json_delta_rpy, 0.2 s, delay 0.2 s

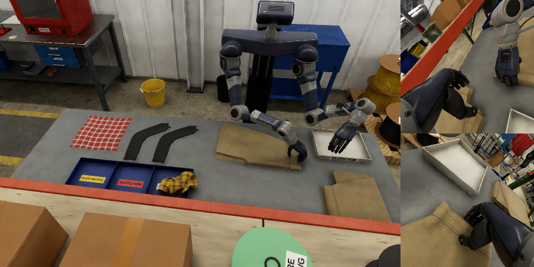R 431 209 17, 0 -7 -100, 0 100 -7, 40, tips 15 21 124, 21 76 125, 4 76 125, -13 74 122, -28 76 109. L 489 365 181, 10 -9 -99, -76 64 -13, 60, tips 15 -9 124, 21 -84 125, 4 -84 125, -13 -84 122, -28 -87 109. Base. Camera 1496 -173 1183, -71 -11 -70, -14 99 -2

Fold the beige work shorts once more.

{"right": {"position": {"x": -0.3, "y": -3.4, "z": -0.2}, "grip": 0.00, "thumb": {"thumb_x": -0.6, "thumb_y": -1.1, "thumb_z": 3.2}, "index": {"index_x": 0.0, "index_y": -1.2, "index_z": 0.2}, "middle": {"middle_x": 0.0, "middle_y": -4.9, "middle_z": -0.6}, "ring": {"ring_x": 0.0, "ring_y": -6.1, "ring_z": 0.0}, "little": {"little_x": -0.1, "little_y": -6.2, "little_z": 0.0}}}
